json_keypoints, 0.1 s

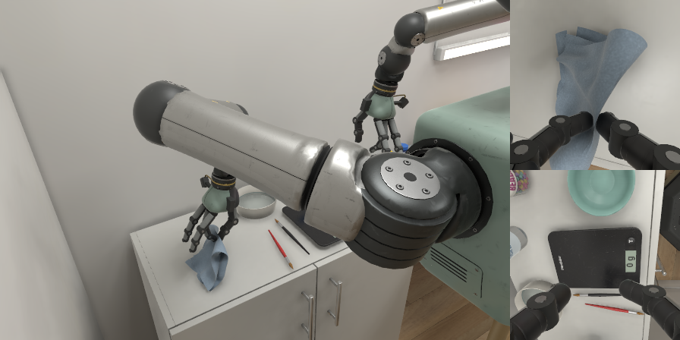R 519 -161 1055, 14 14 -98, -99 2 -14, 40, tips 0 -29 145, 23 103 129, 0 28 146, -23 102 129. L 555 292 899, 1 21 -98, 6 -98 -21, 0, tips 0 9 144, 23 -77 145, 0 -9 146, -23 -78 145. Camera -175 542 1510, 78 -39 -49, -48 -88 -5
{"right": {"points": [502.5, -178.0, 1172.3, 548.9, -161.8, 1058.8, 489.8, -160.6, 1050.5], "thumb": [0.0, -29.5, 144.7], "index": [23.0, 102.7, 129.0], "middle": [0.0, 27.9, 146.3], "ring": [-23.0, 102.3, 129.2]}, "left": {"points": [554.5, 267.3, 1016.5, 556.0, 282.1, 897.0, 554.8, 302.1, 901.2], "thumb": [0.0, 9.3, 143.8], "index": [23.0, -77.4, 145.3], "middle": [0.0, -8.8, 145.6], "ring": [-23.0, -77.9, 144.6]}}

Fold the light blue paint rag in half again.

{"right": {"points": [502.4, -177.9, 1172.3, 548.6, -161.7, 1058.9, 489.9, -160.5, 1050.6], "thumb": [0.0, -29.4, 144.8], "index": [23.0, 102.9, 128.8], "middle": [0.0, 27.5, 146.2], "ring": [-23.0, 102.6, 128.9]}, "left": {"points": [553.2, 249.0, 1000.4, 555.3, 259.9, 880.5, 553.4, 279.5, 883.9], "thumb": [0.0, 2.2, 141.0], "index": [23.0, -77.6, 144.9], "middle": [0.0, 2.7, 140.6], "ring": [-23.0, -78.5, 144.4]}}
